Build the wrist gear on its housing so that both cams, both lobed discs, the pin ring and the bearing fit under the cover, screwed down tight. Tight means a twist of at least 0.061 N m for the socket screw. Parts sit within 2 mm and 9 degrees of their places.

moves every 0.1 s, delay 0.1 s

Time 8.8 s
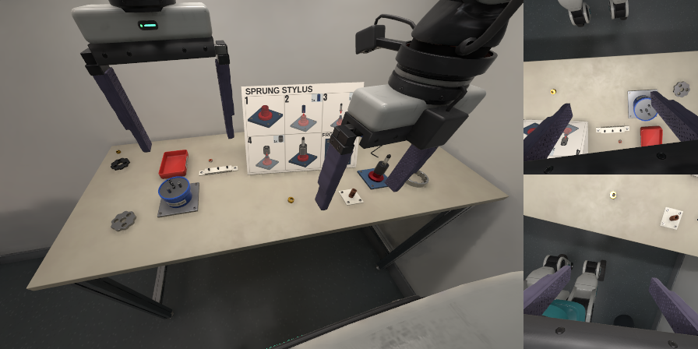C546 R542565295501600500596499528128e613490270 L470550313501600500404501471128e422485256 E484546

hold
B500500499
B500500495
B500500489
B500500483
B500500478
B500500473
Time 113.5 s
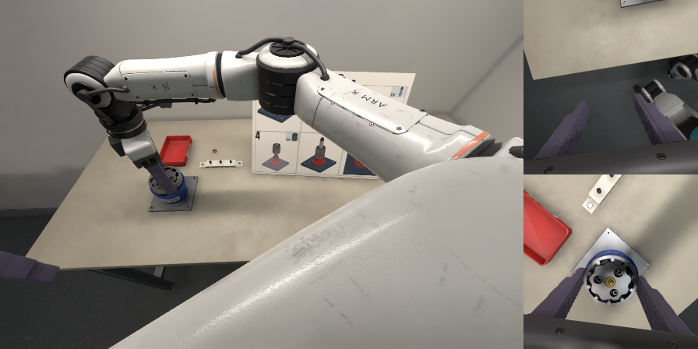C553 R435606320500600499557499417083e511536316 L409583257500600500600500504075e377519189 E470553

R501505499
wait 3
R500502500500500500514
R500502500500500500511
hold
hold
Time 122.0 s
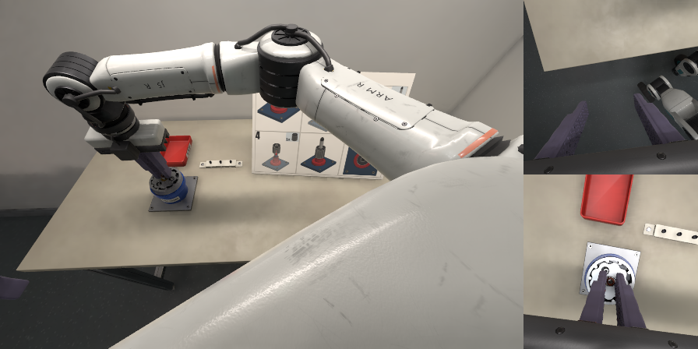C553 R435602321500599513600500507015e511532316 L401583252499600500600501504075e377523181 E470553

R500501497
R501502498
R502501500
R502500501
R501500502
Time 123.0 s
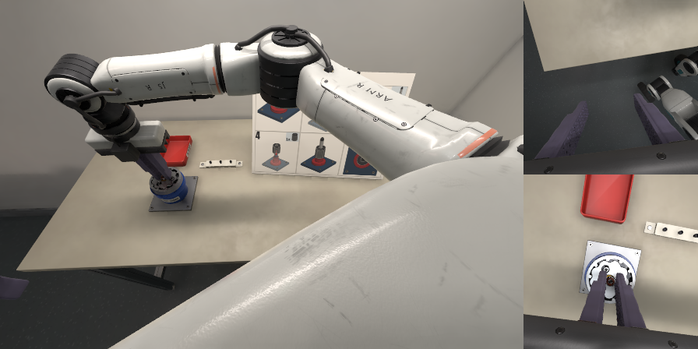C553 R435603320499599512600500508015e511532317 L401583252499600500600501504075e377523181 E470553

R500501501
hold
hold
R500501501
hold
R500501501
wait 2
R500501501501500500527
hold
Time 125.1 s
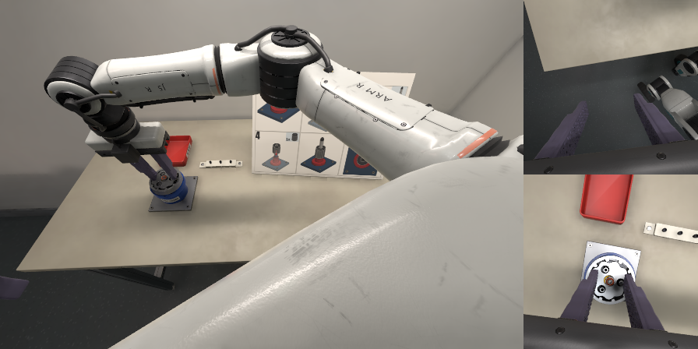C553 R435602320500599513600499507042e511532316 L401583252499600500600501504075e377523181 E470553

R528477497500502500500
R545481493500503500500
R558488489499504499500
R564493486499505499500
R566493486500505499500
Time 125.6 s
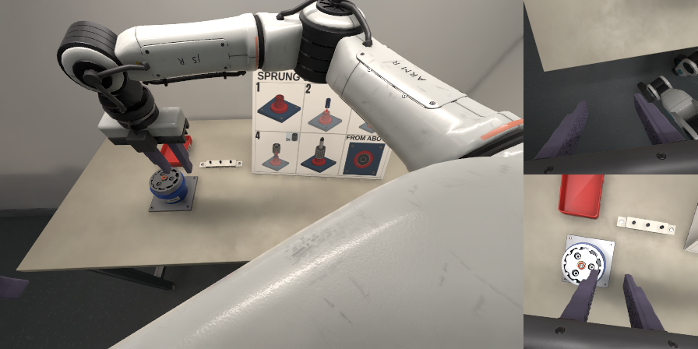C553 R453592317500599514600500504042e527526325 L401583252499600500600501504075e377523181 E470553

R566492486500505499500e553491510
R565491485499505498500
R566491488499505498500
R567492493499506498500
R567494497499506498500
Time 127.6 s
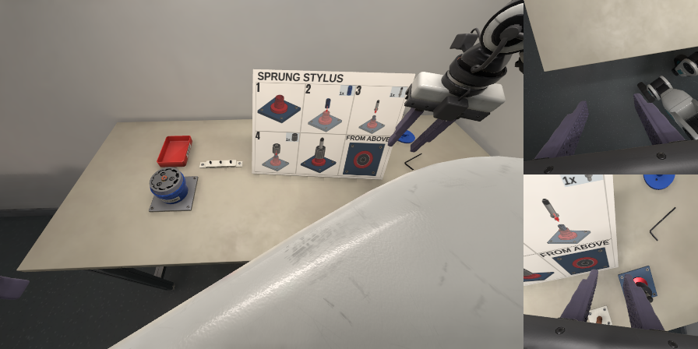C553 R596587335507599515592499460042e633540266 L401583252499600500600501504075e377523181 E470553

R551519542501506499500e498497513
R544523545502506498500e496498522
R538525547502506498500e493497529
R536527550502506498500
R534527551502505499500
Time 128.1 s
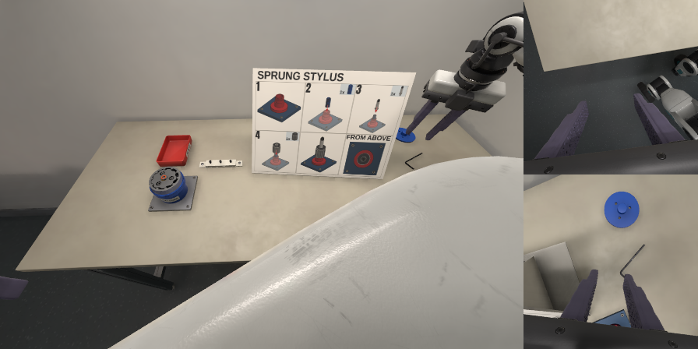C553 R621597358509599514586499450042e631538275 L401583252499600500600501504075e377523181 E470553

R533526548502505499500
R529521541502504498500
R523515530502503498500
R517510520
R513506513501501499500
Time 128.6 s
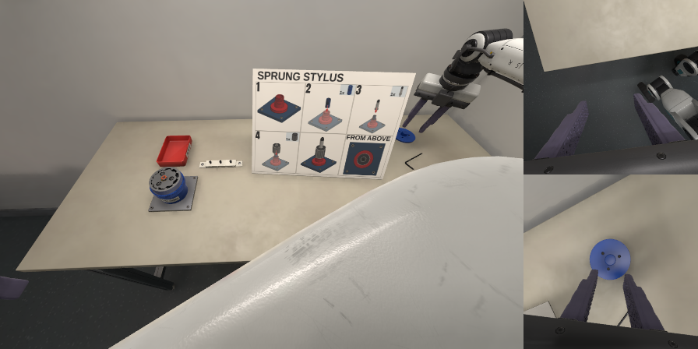C554 R637609380511598515582500443042e622536296 L401583252499600500600501504075e377523181 E470553

R508503508501501499500
hold
hold
hold
R498508504
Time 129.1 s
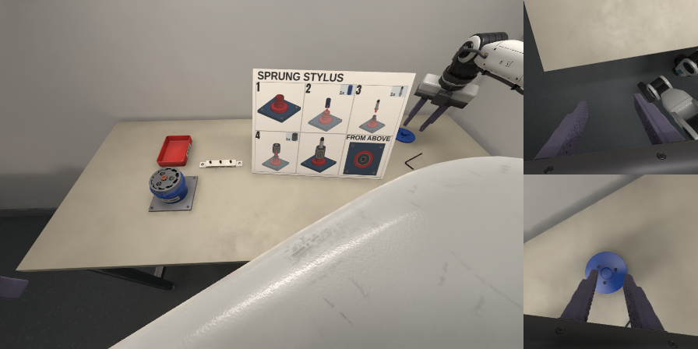C553 R640611384512598516581500442042e619536300 L401583252499600500600501504075e377523181 E470553

R496516508
R497519506
R500519501
R501514499
R501509500
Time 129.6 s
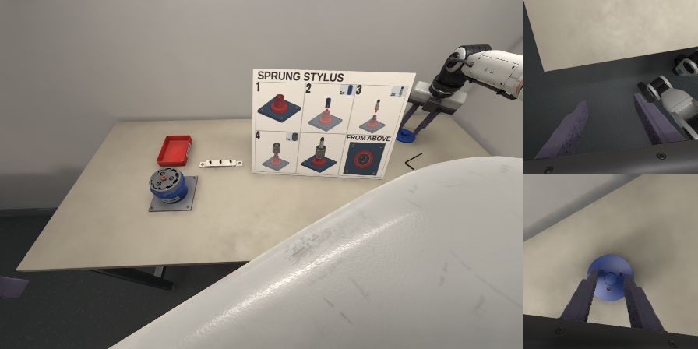C554 R639619386512598516581499442042e616538303 L401583252499600500600501504075e377523181 E470553

hold
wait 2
R500500500500500500460
R500500500500500500460
R500500500500500500460
hold
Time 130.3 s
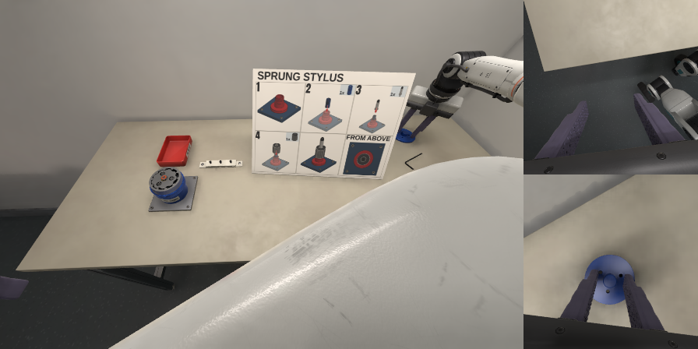C553 R639621386512598516581500442042e616538304 L401583252499600500600501504075e377523181 E470553

R500500500500500500469
hold
R500496500
R500488500
R499478499
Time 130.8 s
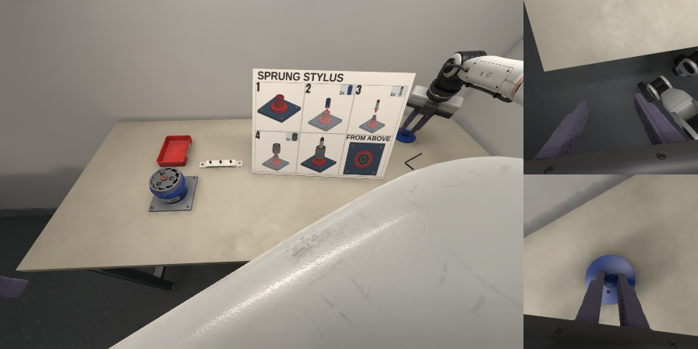C554 R639620386512598516581500442021e616538304 L401583252499600500600501504075e377523181 E470553

R497469498
R493468497
R492473496
R493482497
hold
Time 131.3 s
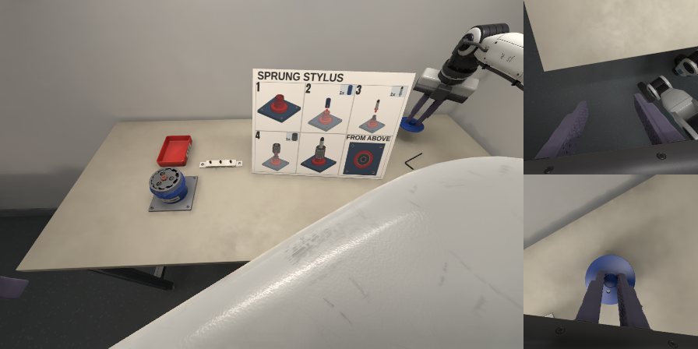C553 R637607385512598516581500442021e619536299 L401583252499600500600501504075e377523181 E470553

hold
R500500500
hold
R500496495
R502490486
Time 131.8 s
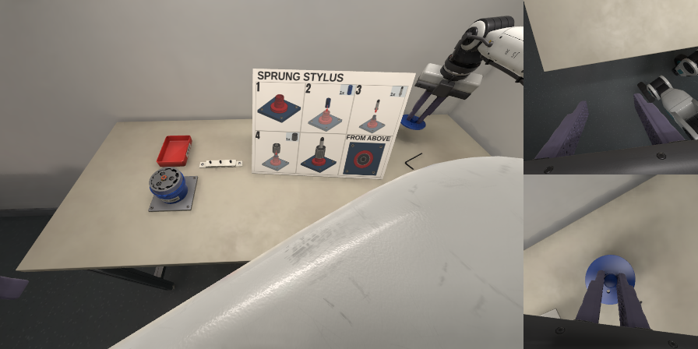C554 R636604384512598516581499442021e620535299 L401583252499600500600501504075e377523181 E470553

R505483472
R508477459e522506460 Le500499500
R507473450e521510454
R500472446499499501500e517511454
R486473447e512510458
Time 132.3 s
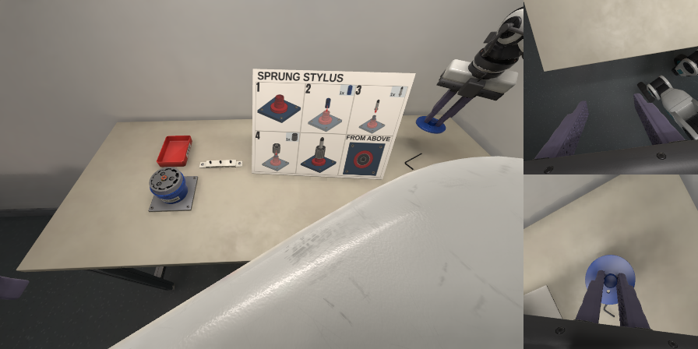C553 R639594367512598517581500442021e629538281 L401583252499600500600501504075e377523181 E470553

R468476451499499501500e508509463
R454484459499498500500e505501472
R443494467e503495483
R436499475498498501500e501492496
R434500481e500489507
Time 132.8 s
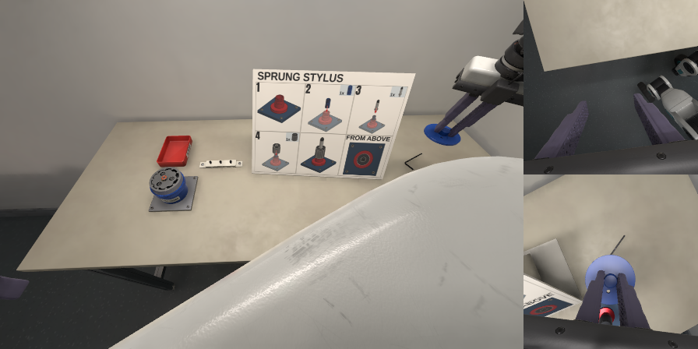C553 R620584343513598518583499444021e634540263 L401583252499600500600501504075e377522181 E470553

R433500483499498502500e498490516
R432500481e496495524
R432499480499498501500e493496534
R433500480499498501500e489495542
R434501480499498501500e484494549
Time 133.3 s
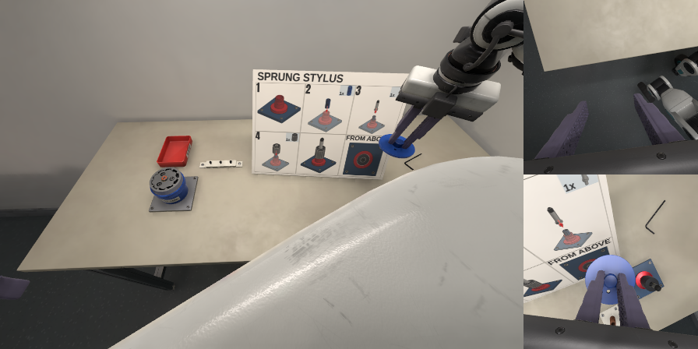C553 R588584333512598517584499446021e632537273 L401583252499600500600501504075e377523181 E470553

R433501478e476493557
R434501478499498501500
R436501479
R438501479499498501500
R437501481e439488555
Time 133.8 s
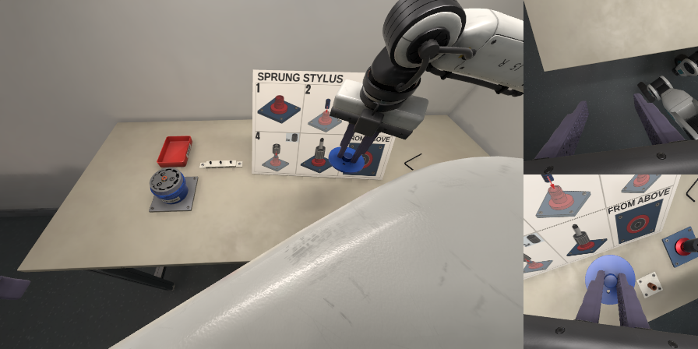C553 R550584321512598518586499449021e616533304 L401584252499600500600501504075e377523181 E470553

R436502481499498501500
R436502479499498501500e428485539
R437501477e426480528
R437498476499498501500e425480519
R436497478e425482510
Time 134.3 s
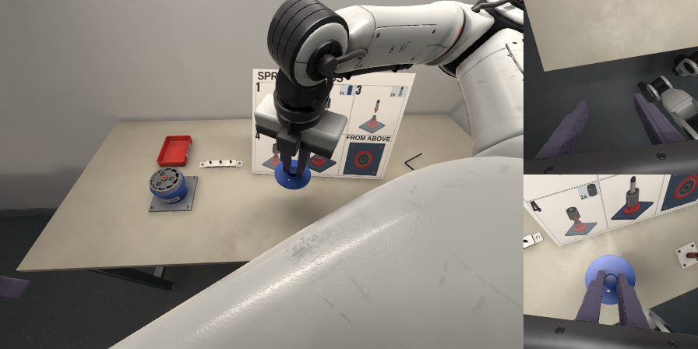C554 R516584310511598518587499451021e578524327 L401583252499600500600501504075e377522181 E470553

R434499481499498501500e427487502
R433502483e430493495
R433503483500498501500
R433505490
R433509502
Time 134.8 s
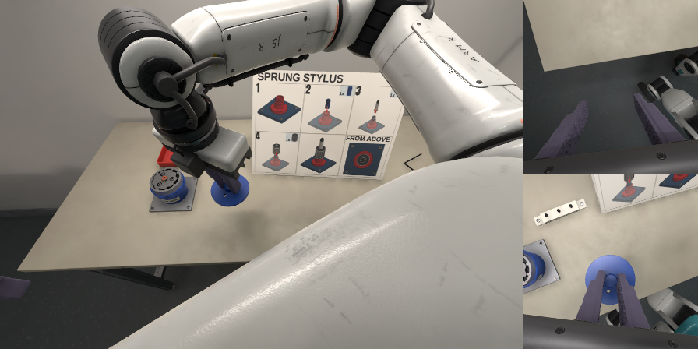C554 R481585300511598517589498454021e538519327 L401584252499600500600501504075e377523181 E470553

R437513515500499502500
R442516527500498502500
R448517534 L500500500
R453518535
R461517531
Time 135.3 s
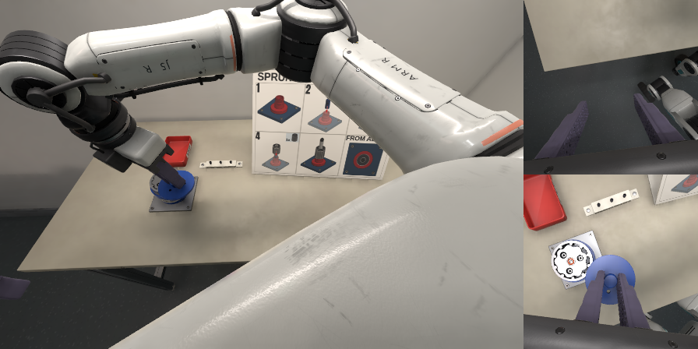C553 R449592309511598517590498456021e515524318 L401584252499600500600501504075e377523181 E470553

R471514523
R482511514
R491509507
R496506503
R498503501
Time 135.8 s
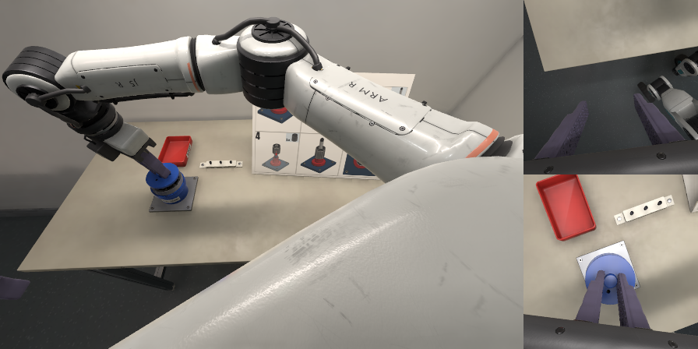C553 R436599320509598517590499456021e505529311 L401584252499600500600501504075e377523181 E470553

hold
hold
hold
R501501499
R501502499
R501502499
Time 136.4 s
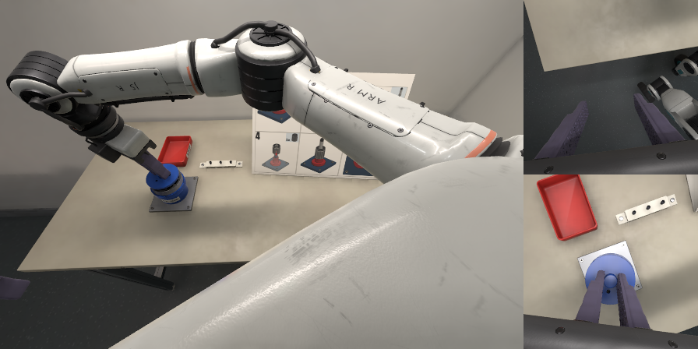C553 R435600320509598517590499456021e505530311 L401584252499600500600501504075e377523181 E470553

R500502500
R501502501
hold
R500500501
R499500500
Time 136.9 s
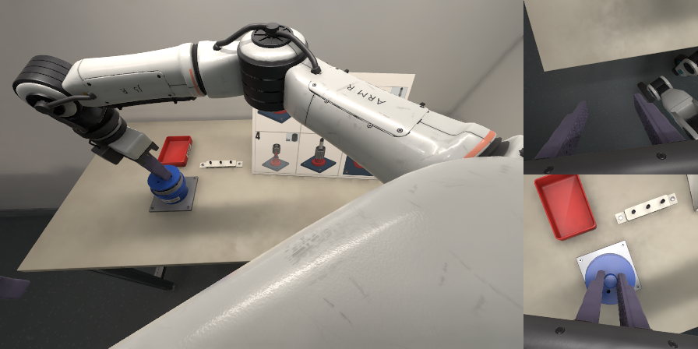C553 R436601320509598517590499456021e505530312 L401584252499600500600501504075e377523181 E470553

R499500499
hold
R500500498
R501500498
R502500500
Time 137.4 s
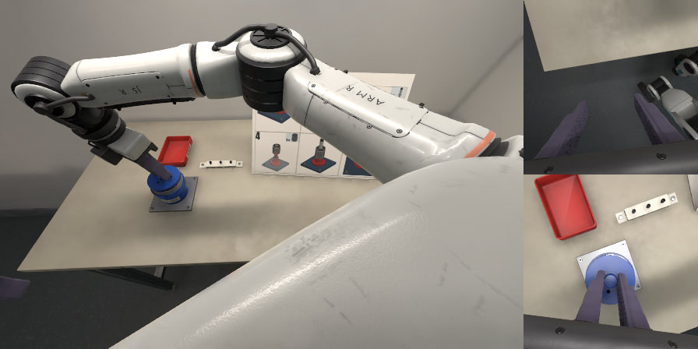C553 R435601320509598517590499456021e505531311 L401584252499600500600501504075e377523181 E470553

R502500501
R501500501
R501501502
R500502501
R500502500
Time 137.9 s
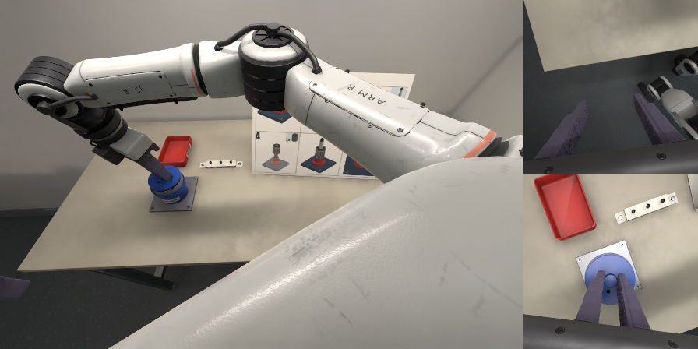C553 R436601320509598517590500456021e506531312 L401584252499600500600501504075e377523181 E470553

hold
hold
R500500500
hold
hold
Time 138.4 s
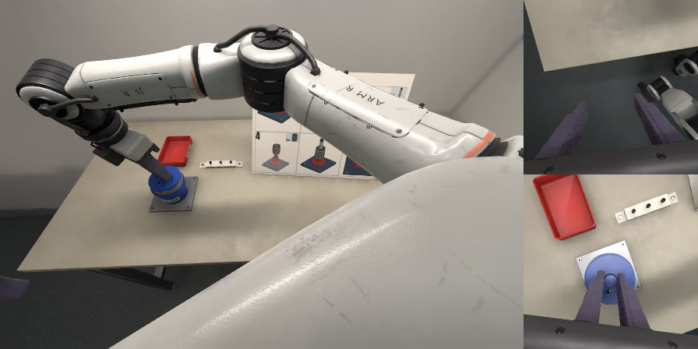C553 R436602320509598517590499456021e505531312 L401584252499600500600501504075e377523181 E470553

hold
R500501500
hold
hold
R500501500500499500515
R500501500500499500511
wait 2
R500501500
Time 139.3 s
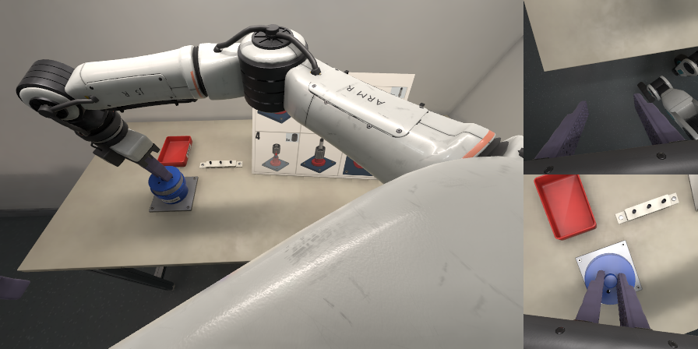C553 R436602320509598518590500457029e505531312 L401584252499600500600501504075e377523181 E470553

hold
hold
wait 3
R500495501
R500487500
R504482505499506501500
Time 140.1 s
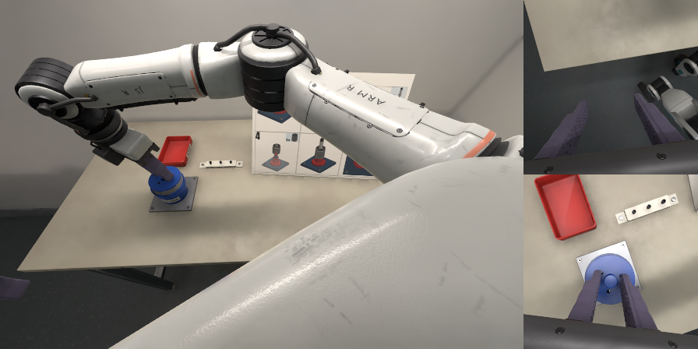C553 R436601320509598518590500457032e505531312 L401584252499600500600501504075e377523181 E470553

R512482513499516503500
R521487524498526506500
R527494531496533507500
R531505535495536507500
R531519533496535506500
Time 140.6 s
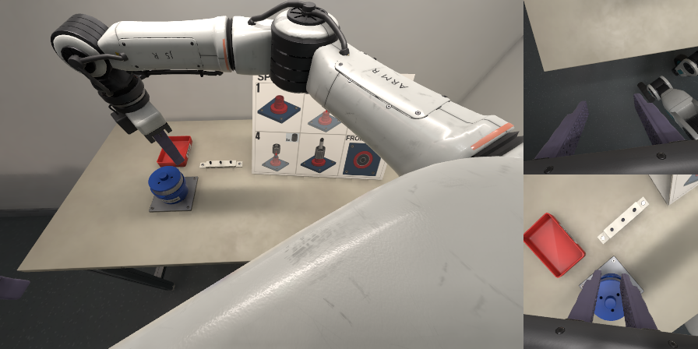C553 R444594330506599512569504427032e515527319 L401584252499600500600501504075e377523181 E470553

R528528530496533505500
R523530526496530504500
R517526521497524502500
R511519514498516501500
R507513508498510501500
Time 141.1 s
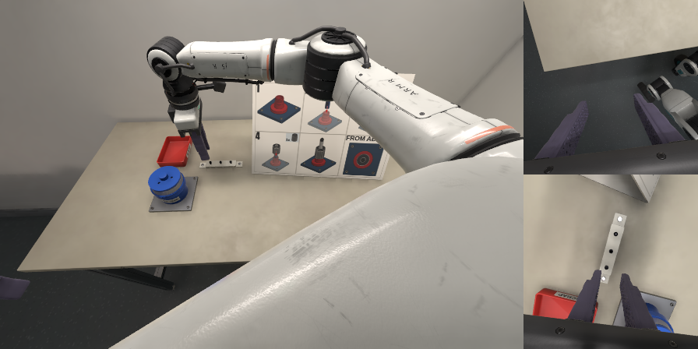C554 R458608346502600501513501401032e530536326 L401584252499600500600501504075e377523181 E470553

R505508506499507501500
R503504504500504501500
R501502501500501500500
hold
hold
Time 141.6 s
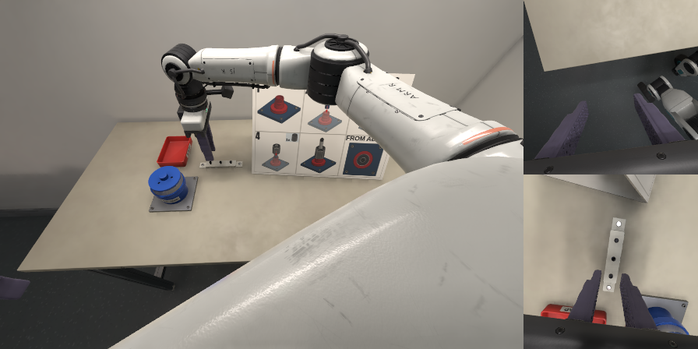C553 R460611348500600499504499400032e532538327 L401584252499600500600501504075e377523181 E470553

hold
R499508500500500500491
R498516500
R498520500
R499518500
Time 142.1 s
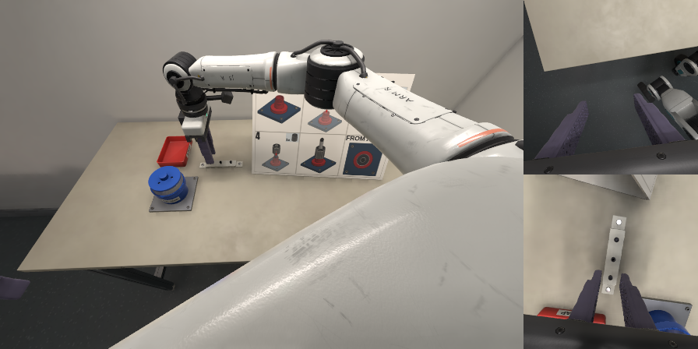C553 R460616348500600499504499400023e531540327 L401584252499600500600501504075e377523181 E470553

R500514500
R500509500
hold
hold
hold
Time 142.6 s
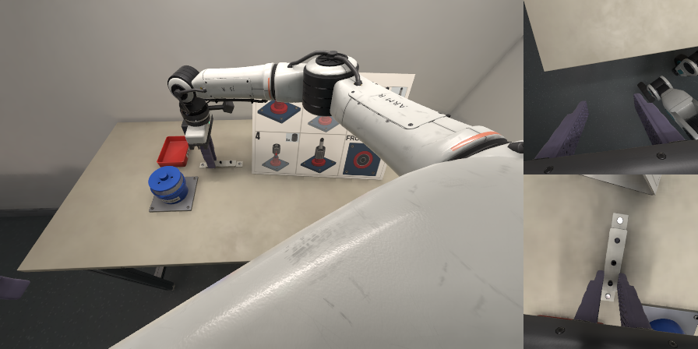C553 R460621348500600499504499400023e531543326 L401584252499600500600501504075e377523181 E470553

R500500500500500500477
hold
hold
R500500500
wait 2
R500496500
R500489500
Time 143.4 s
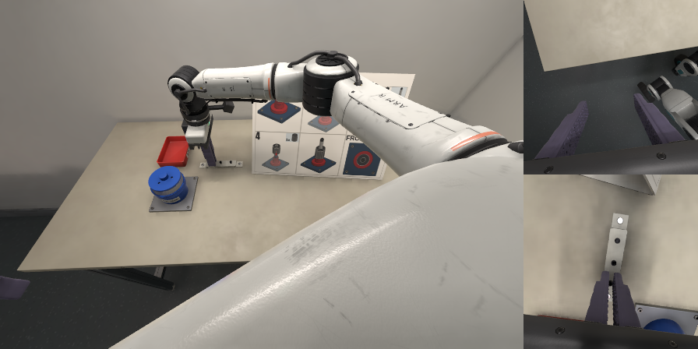C553 R460621348501600499504499400008e531543326 L401584252499600500600501504075e377523181 E470553

R501479500
R501471500
R501469501
R500473501
R499481501
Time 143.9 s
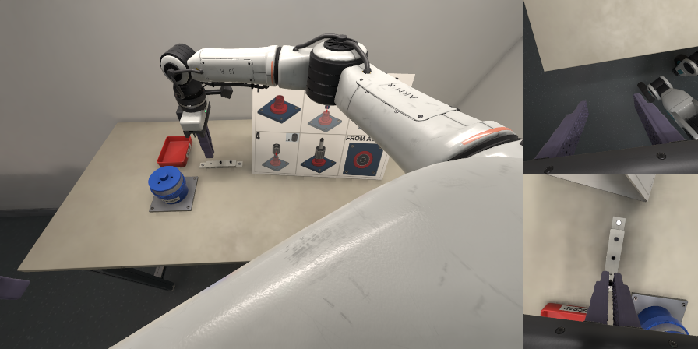C553 R460609348500600499504499400008e532537327 L401584252499600500600501504075e377523181 E470553

R499491500
hold
hold
hold
R494494492
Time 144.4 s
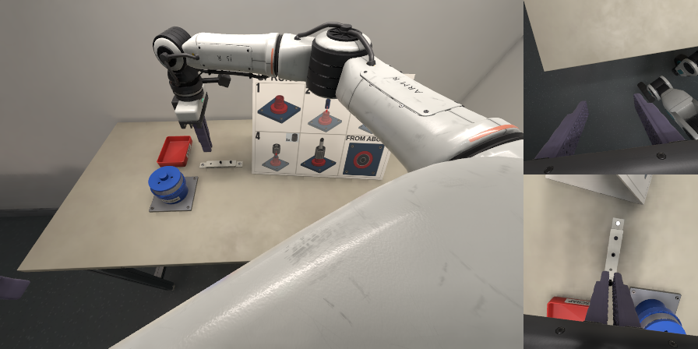C553 R460604348501600499504499400008e532535327 L401584252499600500600501504075e377523181 E470553

R487487481
R481480469
R477477459
R474485454
R473496454
